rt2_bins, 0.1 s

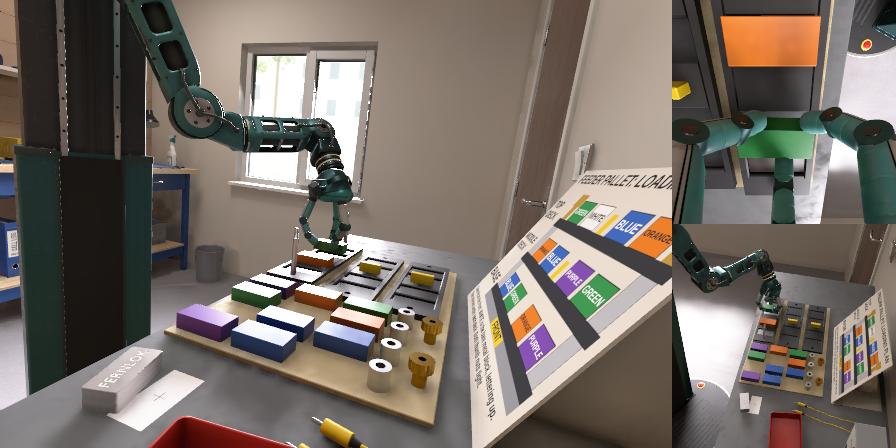R 253 380 59, 0 0 -100, -99 11 0, 39, tips 0 -26 151, 22 12 150, -28 16 152. Base. Camera 799 -158 235, -69 71 -17, 70 71 10

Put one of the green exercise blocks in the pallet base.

0 128 128 126 128 128 128 212 128 128 128 128 128 128 128 128 128 128 128 128
